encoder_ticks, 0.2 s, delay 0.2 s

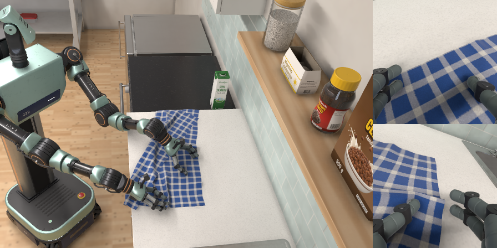R joints 57 -15 40 21 -38 34, 840 22 933, 77 46 -43, 62 -70 36, 40, tips 0 -29 146, 12 28 147, -12 28 147. L joints 48 -4 67 -18 -67 102, 800 259 928, 74 23 -64, 23 -97 -8, 89, tips 0 53 145, 12 -53 147, -12 -53 146. Torso joints 614. Camera 1348 -702 2194, -38 62 -68, 80 59 9
2700,1877,2502,2282,1612,2440,40,0,-29,146,12,28,147,-12,28,147,2592,2004,2815,1838,1287,3211,89,0,53,145,12,-53,147,-12,-53,146,614

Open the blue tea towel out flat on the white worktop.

2705,1875,2487,2274,1624,2448,42,0,-30,146,12,28,147,-12,28,147,2596,2004,2803,1830,1292,3215,91,0,56,146,12,-55,147,-12,-55,146,614
